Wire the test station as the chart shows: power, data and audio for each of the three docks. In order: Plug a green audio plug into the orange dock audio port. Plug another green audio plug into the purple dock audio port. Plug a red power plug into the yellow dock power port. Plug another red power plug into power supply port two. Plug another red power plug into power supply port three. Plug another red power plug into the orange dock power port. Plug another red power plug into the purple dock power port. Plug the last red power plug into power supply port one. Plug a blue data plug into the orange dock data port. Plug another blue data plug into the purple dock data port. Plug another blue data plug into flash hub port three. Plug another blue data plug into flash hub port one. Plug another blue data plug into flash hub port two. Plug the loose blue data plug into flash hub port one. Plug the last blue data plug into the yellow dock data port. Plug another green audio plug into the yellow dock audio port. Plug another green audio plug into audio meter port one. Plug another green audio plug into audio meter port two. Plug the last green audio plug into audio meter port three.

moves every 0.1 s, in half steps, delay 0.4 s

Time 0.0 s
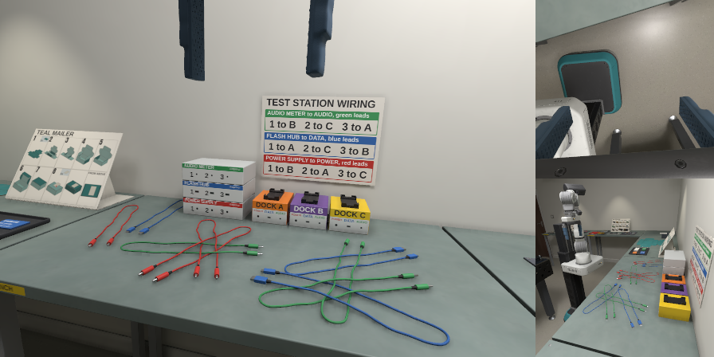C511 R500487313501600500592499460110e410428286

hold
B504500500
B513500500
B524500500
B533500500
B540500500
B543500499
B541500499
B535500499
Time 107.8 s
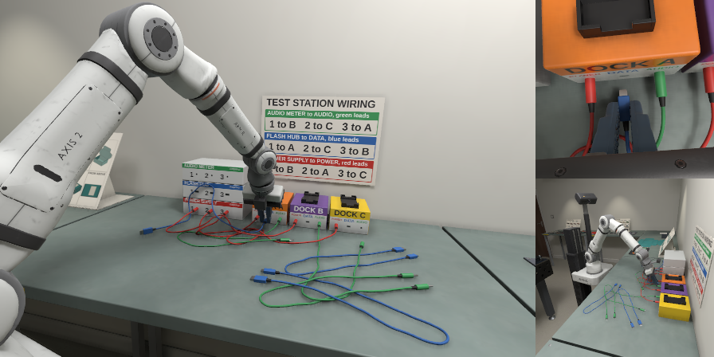C511 R505572453510589545597500477011e453469363

R503500509
R504500508
R502500508
R502500508
R503500509
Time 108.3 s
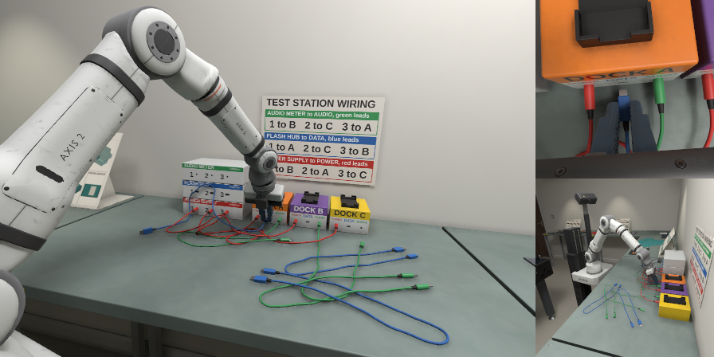C511 R506572455510589545597500477011e454469364

R502498511
R503498514
R503500517
R505500518
R505500521
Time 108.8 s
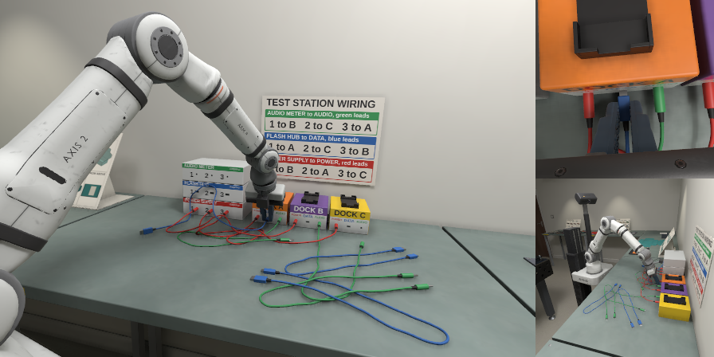C511 R507572456510589544597501477011e455471366

R503500517
hold
R503500514
R503500509
R501500506
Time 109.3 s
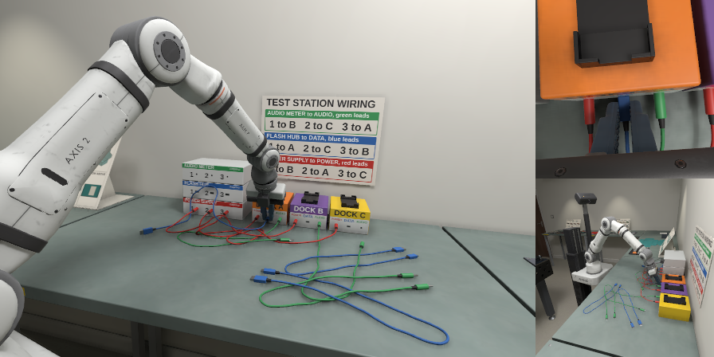C511 R507572458510590543597501477011e455472367

R502500501
R500498500
hold
hold
R500498500500500500511
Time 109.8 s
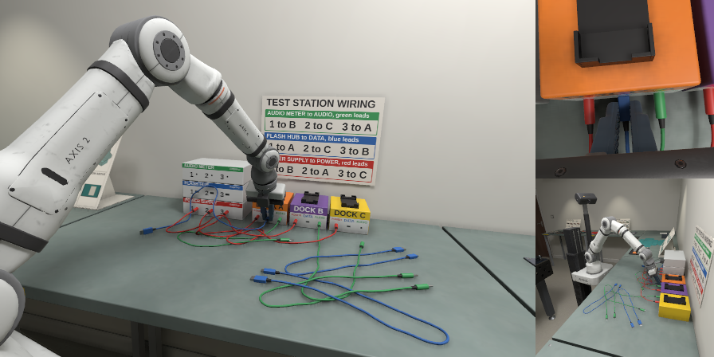C511 R507572458510589544597501477011e455472367

hold
hold
hold
hold
hold
R499496497
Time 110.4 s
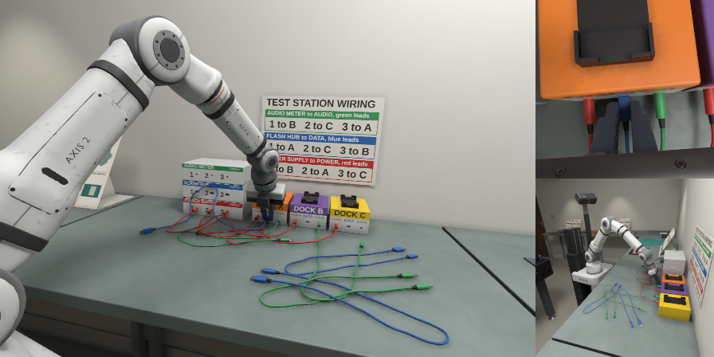C511 R507572458510589544597501477016e455472366

R498488492
R497476483500498500500
R497460472500494500500
R498452457500486500503
R499452441500474500500
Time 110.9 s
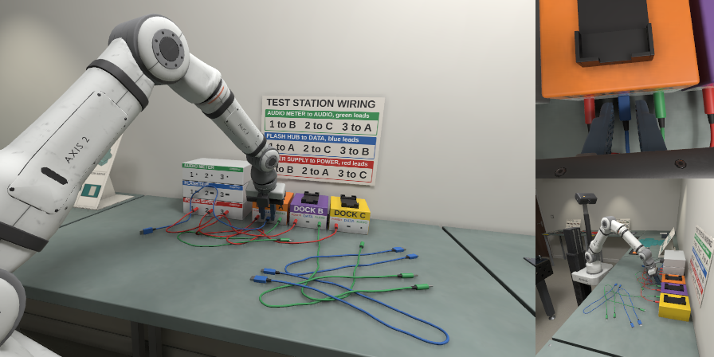C511 R507572458510589544597501477022e455471366

R501460431500462500500
R504470423500450500500
R505478418500444500500
R506486417500442500500
R506490417500440500500
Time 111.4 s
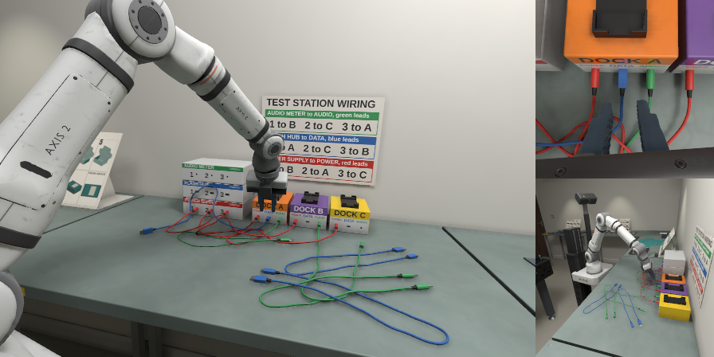C511 R506561446504589545600500491025e452465357

R507496415499440502500
R507500415499440502500
R507502415500440500500
R507504415500440500500
R508506414500442500500
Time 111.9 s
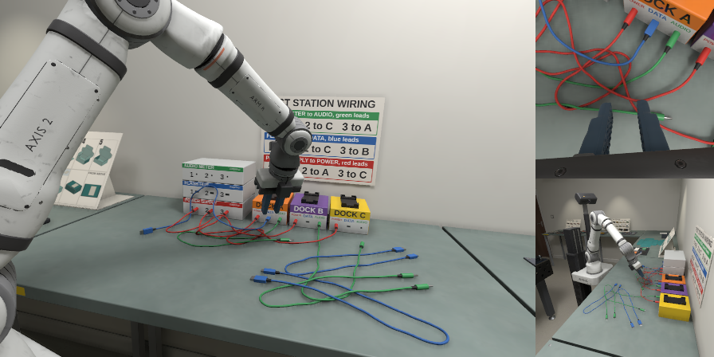C511 R508556424481589541590499543025e455461346

R508510416497442501500
R506514420497442501500
R506518431498448499500
R507522447500458500500
R505522465500472500500
